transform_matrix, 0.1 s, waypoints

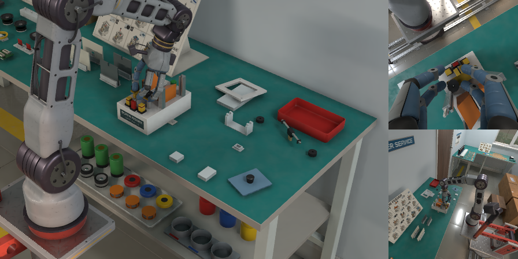R 681 13 120, -32 19 -93, 50 87 0, 30, tips 18 -23 147, 18 23 147, -18 23 146, -18 -23 147. Base. Camera -389 -1053 1100, 62 51 -59, 64 -76 2
matrix: -0.806 0.499 -0.319 0.681 0.462 0.867 0.188 0.013 0.370 0.004 -0.929 0.120; gripper: 0.030; thumb: 0.018 -0.023 0.147; index: 0.018 0.023 0.147; middle: -0.018 0.023 0.146; ring: -0.018 -0.023 0.147
base: 0.000 0.000 0.000

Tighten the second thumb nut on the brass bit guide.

matrix: -0.869 0.344 -0.354 0.680 0.318 0.939 0.131 0.010 0.378 0.001 -0.926 0.120; gripper: 0.029; index: 0.018 0.022 0.147; middle: -0.018 0.024 0.146; ring: -0.018 -0.024 0.146
